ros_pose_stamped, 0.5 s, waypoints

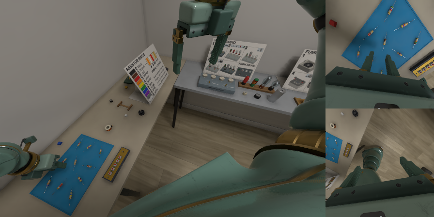R 341 -230 462, 0 0 -100, 0 -100 0, 110. L 407 338 89, 12 -3 -99, -22 -98 0, 34. Base. Camera 123 -32 610, 58 -26 -77, -41 -91 0
right_pose: {position: {x: 0.3415, y: -0.2299, z: 0.4622}, orientation: {x: 1.000, y: 0.001, z: -0.002, w: 0.000}}
right_gripper: {position: 0.1100}
left_pose: {position: {x: 0.4068, y: 0.3379, z: 0.0887}, orientation: {x: 0.992, y: -0.110, z: 0.063, w: 0.007}}
left_gripper: {position: 0.0339}
base: {forward: 0.0000, left: 0.0000, turn_left: 0.000}

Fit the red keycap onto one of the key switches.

right_pose: {position: {x: 0.3412, y: -0.2300, z: 0.4624}, orientation: {x: 1.000, y: 0.001, z: -0.002, w: 0.000}}
left_pose: {position: {x: 0.4820, y: 0.4762, z: 0.0742}, orientation: {x: 0.990, y: 0.104, z: 0.094, w: -0.009}}
base: {forward: 0.0000, left: 0.0001, turn_left: 0.000}
